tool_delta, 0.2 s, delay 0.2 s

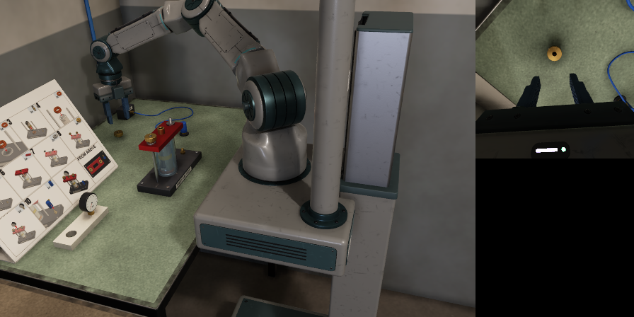R -414 589 1302, -1 100 -1, 77 1 64, 48. Base. Camera 671, -2 50 86, 100 5 0

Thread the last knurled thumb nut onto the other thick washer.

R530505530500501487500 B500500500
